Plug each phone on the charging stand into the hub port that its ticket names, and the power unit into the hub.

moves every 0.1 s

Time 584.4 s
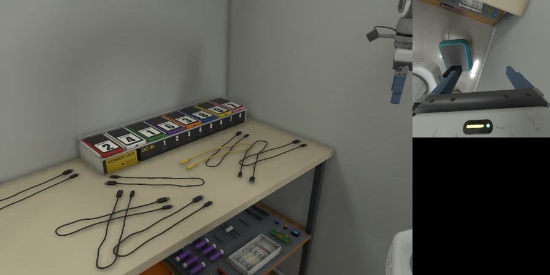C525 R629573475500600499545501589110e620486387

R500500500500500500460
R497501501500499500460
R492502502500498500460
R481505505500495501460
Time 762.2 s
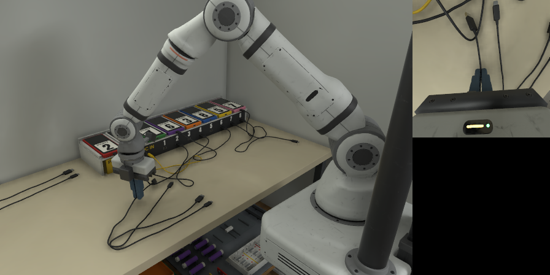C525 R453643458503600508591501459002e513517439

hold
R500499500
R500498499
R500496499
R500495499
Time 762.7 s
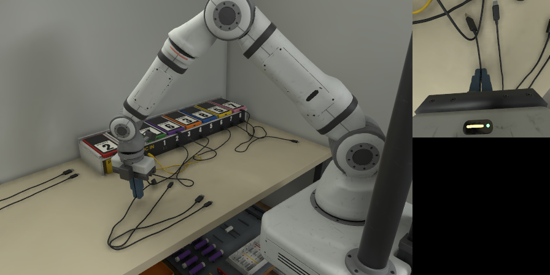C525 R453642457503600508591501459002e513516439

R500493499500501500500
R499493499
R499493498
R499494498
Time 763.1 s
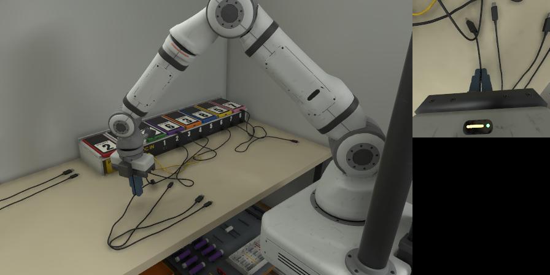C525 R452639457503600508591501458002e514515439

R499494498500501500500
R499494499
R498494499
R498494499
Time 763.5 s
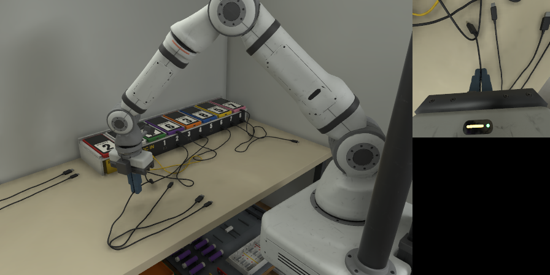C525 R452637456503600508590501457002e515514438

R499494499500501500500
R499494499
R498494498500501500500
R497494497500501500500
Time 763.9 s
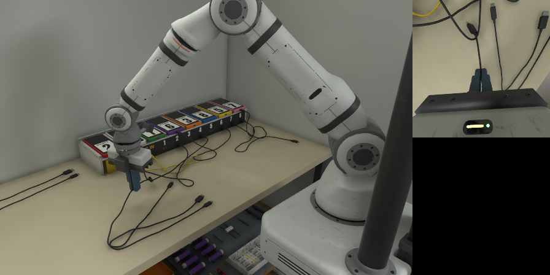C525 R451635456503600508590501456002e516514438

R497495497
R496495497500501500500
R496496497500502500500
R495497496
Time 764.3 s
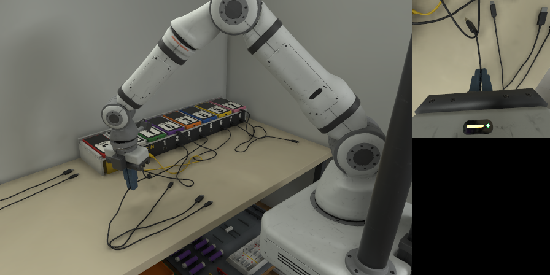C525 R450633455503600508589501455002e516513437

R496499496
R495499496500501500500
R495499496500502500500
R495499496
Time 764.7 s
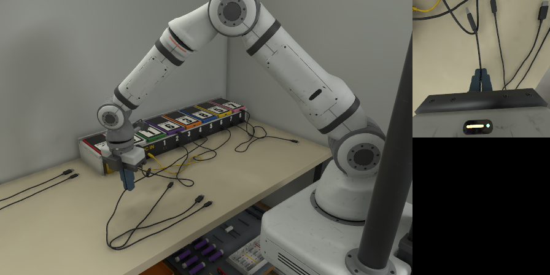C525 R447632453503600508588501453002e515514436

R495500496500502500500
R494500496
R494500496500502500500
R494500496
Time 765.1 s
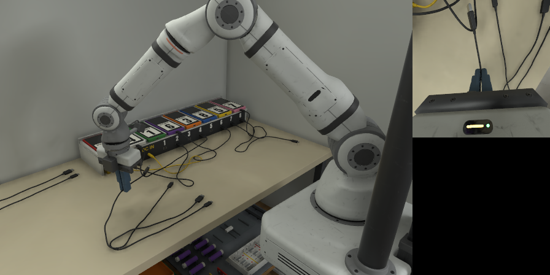C525 R445633452504600508587501451002e514515435

R495500496500502501500
R495500496
R495499495499501500500
R495499495500501500500
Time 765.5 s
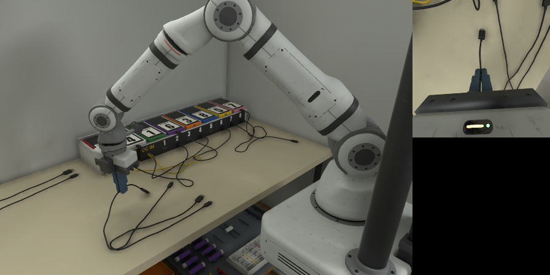C525 R444633450503600508586501449002e513516435

R495500496500502500500
R496501496
R496501497500502500500
R496500497
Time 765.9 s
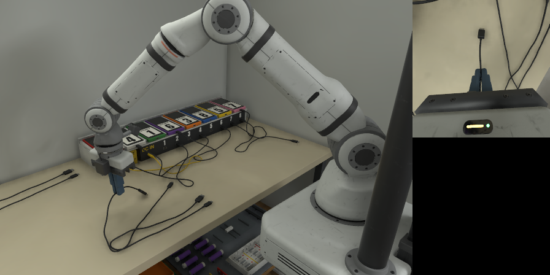C525 R441633449504600508585501447002e512517434

hold
R499499499
hold
hold
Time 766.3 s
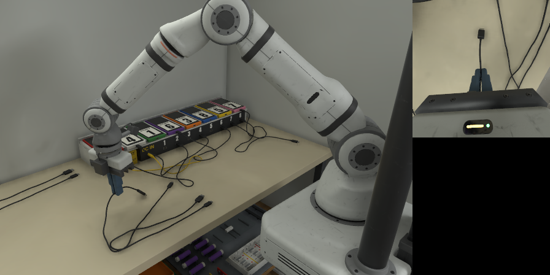C525 R441633448503600508585501447002e511518434

hold
R499501500
R498502499
R497505498500501500500
R496508496
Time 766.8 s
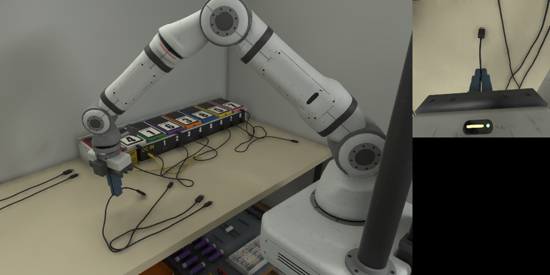C525 R440634448504600508584501446002e510518434

R494512495
R493514493500501500500
R492515493
R492515493
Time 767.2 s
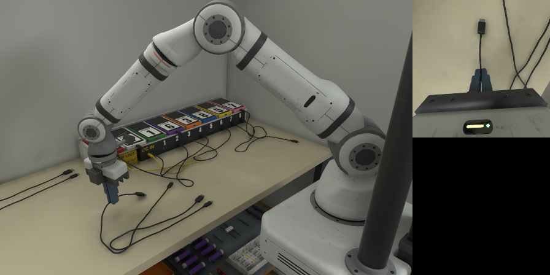C525 R438639446504600508584501445002e507523433

R492514494500501500500
R493513494
R494512494
R495510495
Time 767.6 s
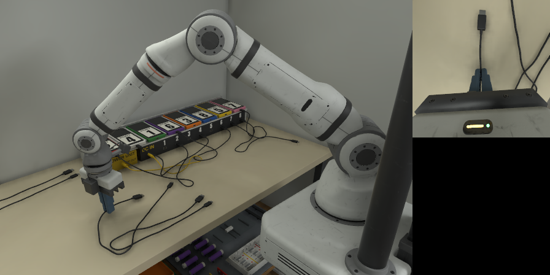C525 R435644443504600508583501444002e503527432

R496507497500501500500
R498504498
hold
R500501499
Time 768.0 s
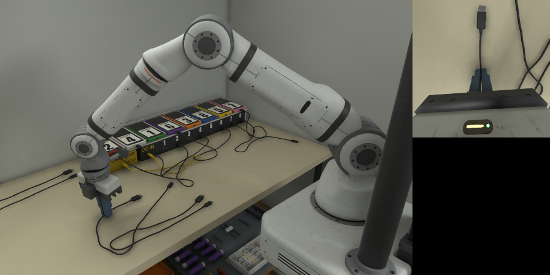C525 R434646442504600508583501444002e502529431

hold
hold
hold
R500499500500500500526
hold
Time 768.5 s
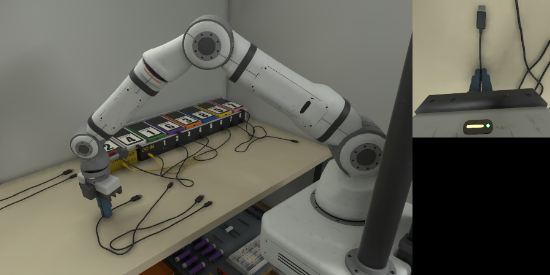C525 R434647442504600508583501444002e502529431

hold
R500500500
hold
hold
hold
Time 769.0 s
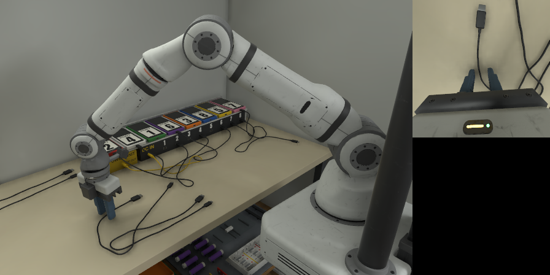C525 R433647442504600508583501444028e502529431

hold
R502496502
R504493505501500499500
R509488512502502499500
R514486519503504498500
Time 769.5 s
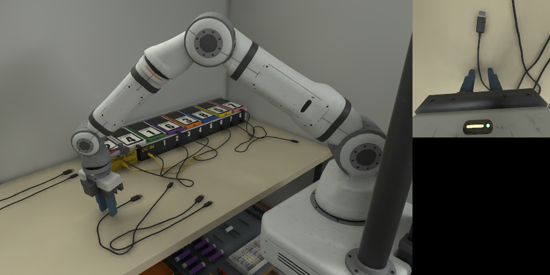C525 R434645443505600508583501444028e503527432

R521489527503508498500
R526495531503510497500
R526500531503511498500
R522501527502509498500
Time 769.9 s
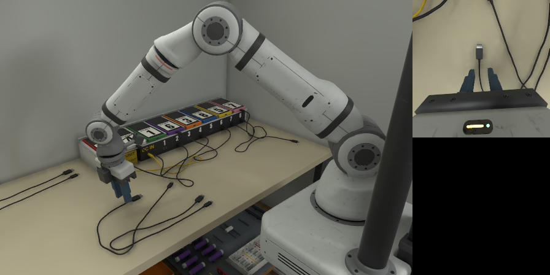C525 R444642456509599512575501433028e507523437

R515501520501507499500
R509501513501504499500
R505500506501502499500
hold
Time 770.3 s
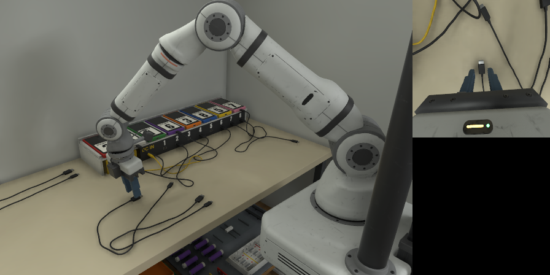C525 R449642461511599512570501429028e509522440

hold
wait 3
R500501500
R500502500
R500503500
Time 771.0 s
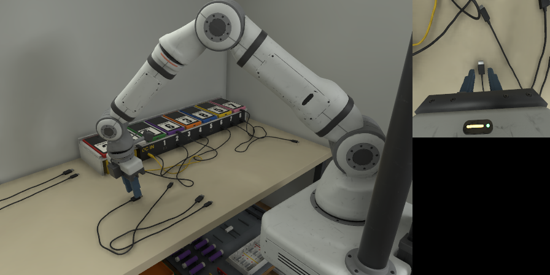C525 R449642462512599513570501429028e509522440

R500505500500501500500
R500506500
R501506500
R501506500
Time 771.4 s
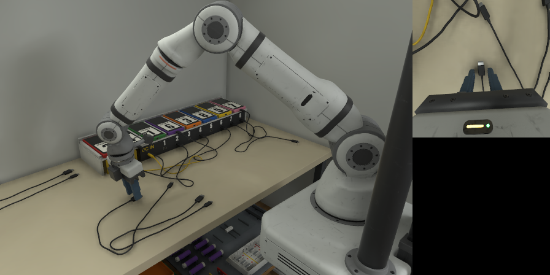C525 R449644462512598512569501428028e508523440

R501506500
R500506500
R500505500500501500500
R500503500
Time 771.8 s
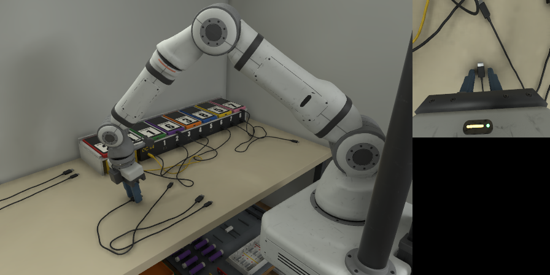C525 R449647462512599512569501428028e507524440

R500502500
hold
hold
R500500500500500500472
hold
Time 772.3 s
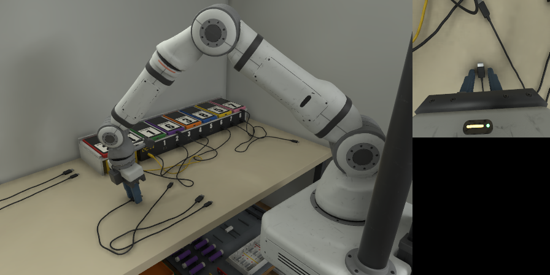C525 R449647462512599512569501427026e507525440

hold
hold
hold
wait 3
R500496501500499500500
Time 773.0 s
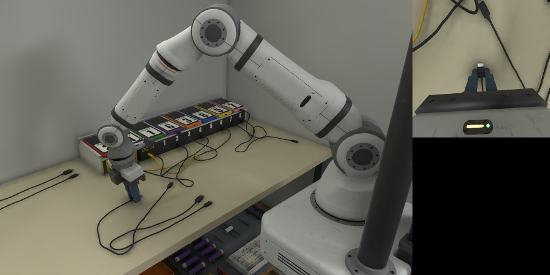C525 R449647462512599512569501427015e507525440

R500491503500498500500
R499481506500497500500
R499472509500495500500
R499464512500493500500
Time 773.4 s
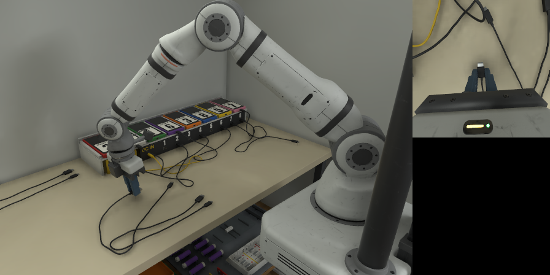C525 R449641464511599513572501430015e509521441

R501462516500491500500
R503466523500490500500
R507472530500488500500
R511481535500486500500
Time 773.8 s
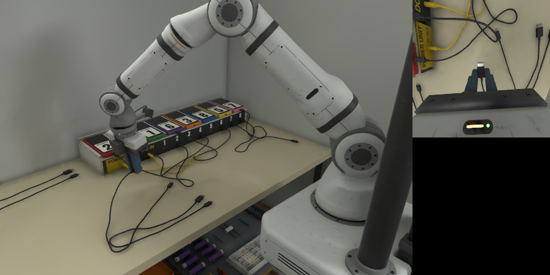C525 R449628471509599514579501439015e516515443

R515487538500485500500
R517492540500485499500
R517494542500485500500
R516495542501485500500
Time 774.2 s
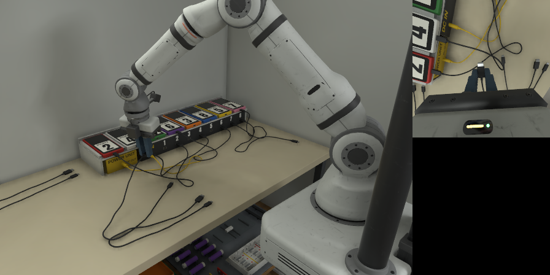C525 R456623488506599515591501459015e522512450

R516494541501485500500
R517494539501485500500
R519496537500484500500
R523497535500484500500
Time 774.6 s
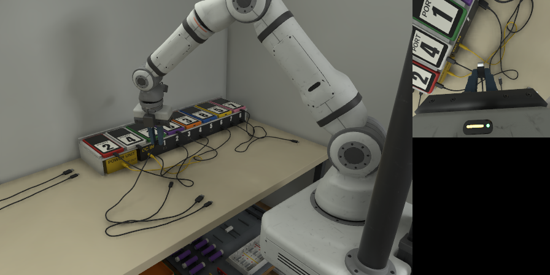C525 R462621502503599517597501477015e527510457

R526498533500485500500
R528499532500485500500
R529501531500485500500
R528503532500485500500
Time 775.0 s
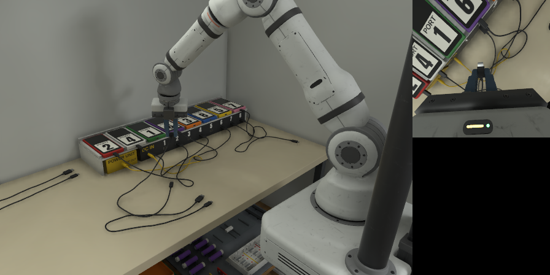C525 R474621517499599516600501501015e534508462

R527503533501485500500
R527502534501485499500
R527500535500485499500
R527501534500485500500
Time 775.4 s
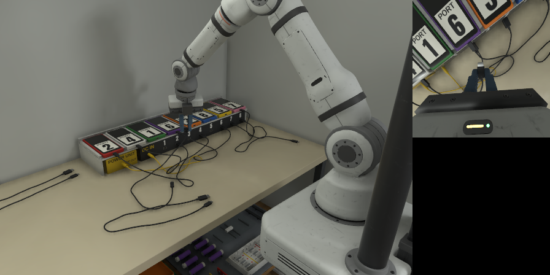C525 R484622530496599516598501522015e539508469

R526504533500484500500
R523513529501483500500
R518522526500482500500
R509532518500482500500
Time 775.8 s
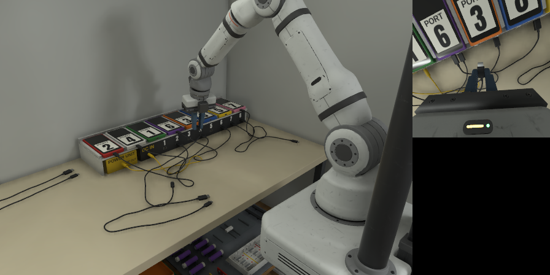C525 R494627542492599515590501544015e543510477

R501537511500483500500
R494536507501485500500
R491530509501487500500
R491519509500490500500
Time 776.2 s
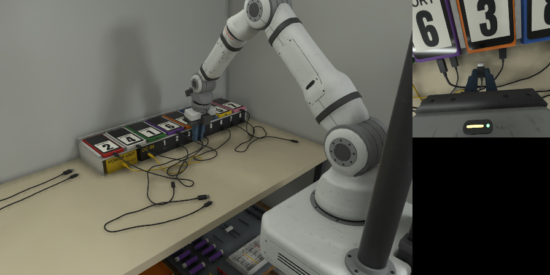C525 R492641547489599513578501562015e540519484

R492510507500494500500
R495503503
R498501501
hold
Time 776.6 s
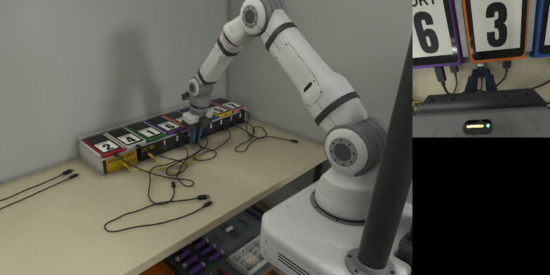C525 R490643548488599512575501566015e538522486

R500499500
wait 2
R498499501500499501500
R497499503
R497499503
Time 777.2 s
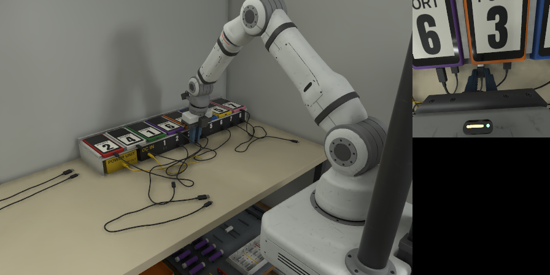C525 R489643549488598512574501567015e538522487

R498499502
R499499501
hold
hold
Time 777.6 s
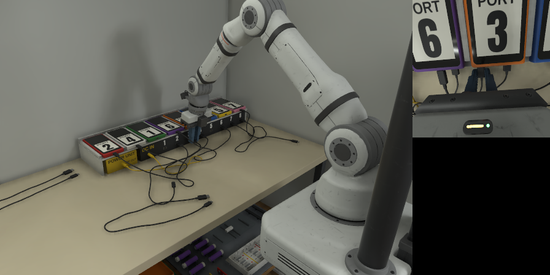C525 R489643549488598512574501567015e538523487

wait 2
R500500500
hold
R499500501
R499500501
R499501501
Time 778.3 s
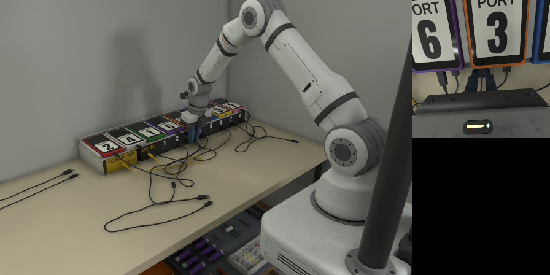C525 R489643550488598512574501567015e538523487

R499500501
R498500501
R498500502
hold
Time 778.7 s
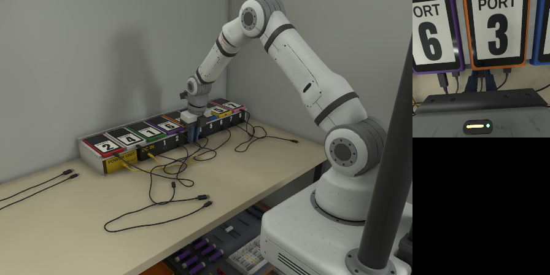C525 R488643550488599512575501567015e537524487

R498500502
hold
R497500502
R497500503
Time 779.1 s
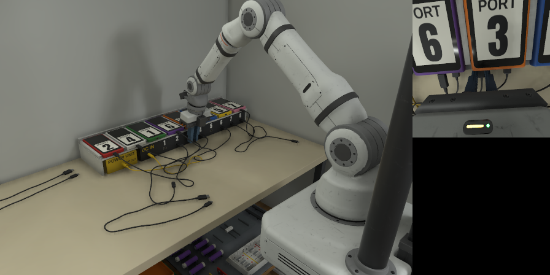C525 R488643550488599512575501567015e537524487

R497500503
R497500504
R496500504
R496500505
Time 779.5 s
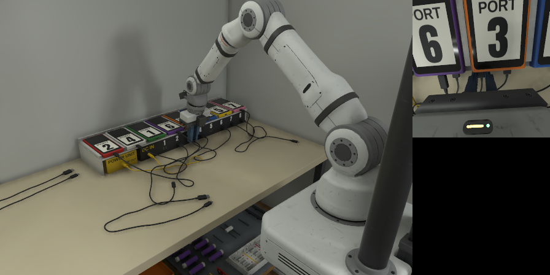C525 R488643551488599511575501567015e537524488

R496500505
R496501504
R496501503
R496501504
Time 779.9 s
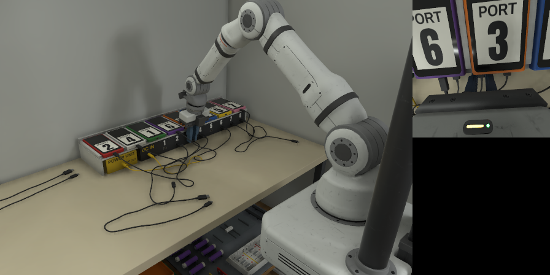C525 R487643551488599511575501567015e536525488

hold
hold
R497501502
R498501500
R499501499
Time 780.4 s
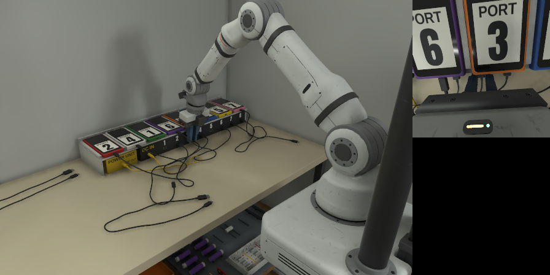C525 R487643551488599512575501567015e537525488

R500500498
hold
hold
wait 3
R500500498500500500515
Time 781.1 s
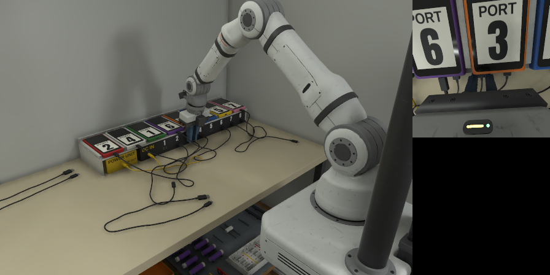C525 R487643551488598512575501567015e537524488

R500500498500500500513
hold
hold
hold
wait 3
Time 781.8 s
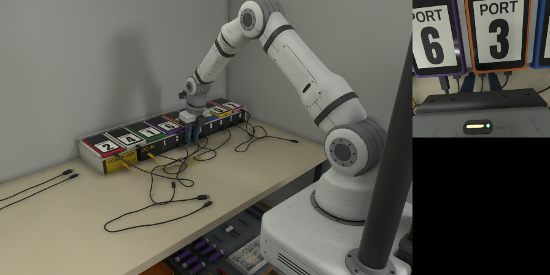C525 R487643551488598512575501567028e537524487

R501495499500500500491
R502488498
R502475497
R502466493
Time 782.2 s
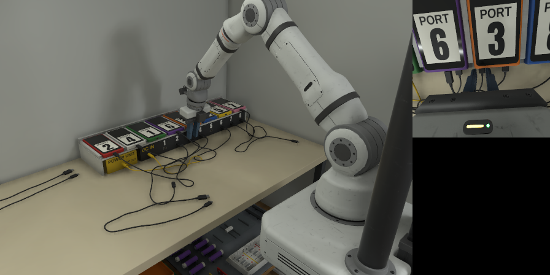C525 R488637550487598513575501567019e538521486

R502463481500503500500
R503467468500507500500
R504475456500510500500
R504482451499512500500
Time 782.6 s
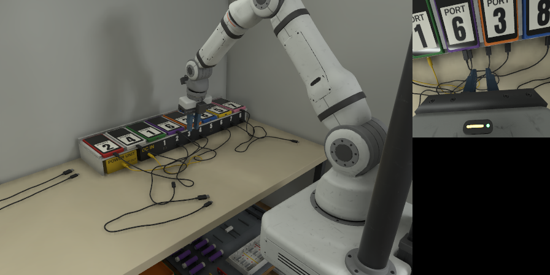C525 R489625537488598514581501559019e542510475

R500488448499512500500
R495491448499512499500
R491498447500512499500
R487504448500512500500
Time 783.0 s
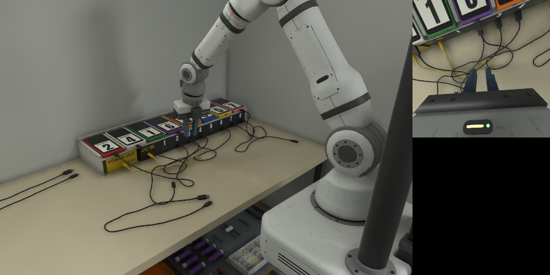C525 R487622516492598516590501544019e543502462

R485508449500512500500
R484507450499512500500
R483507450499511500500
R484509450499511500500
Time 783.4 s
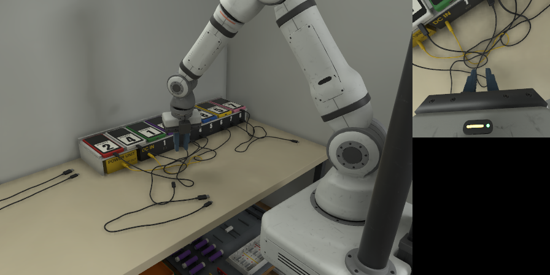C525 R480625496494598517596501529019e539501453

R485515453500511500500
R486520459500510500500
R491528471500507500500
R496534482499505500500
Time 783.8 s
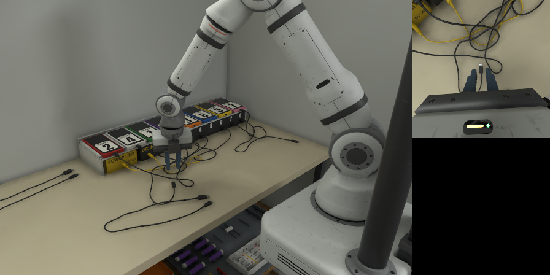C525 R475635481497598518598500517019e531503448

R499529491
R499519496
R500508498
hold
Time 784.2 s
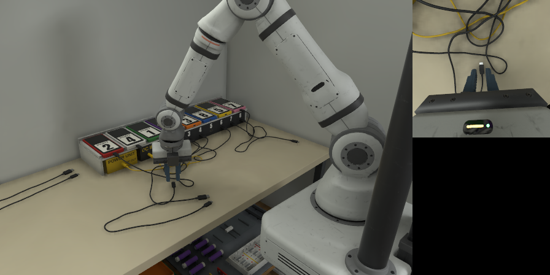C525 R475642479497599517599501516019e526508449

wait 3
R500501500
R500503500
R501505500
R501506500
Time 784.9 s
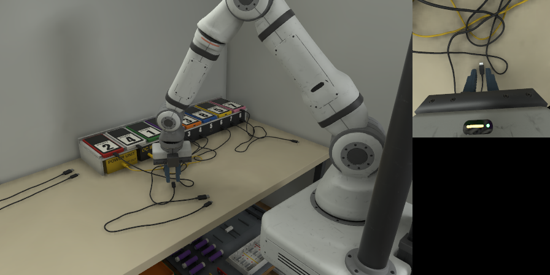C525 R475642479497599517599501516019e525508449

R501506500
R500506500
R500506500
R500506500
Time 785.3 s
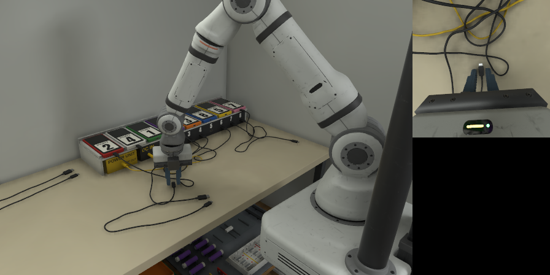C525 R475645480497599517599501516019e524510450

R500506499
R500504499
R500503500
hold
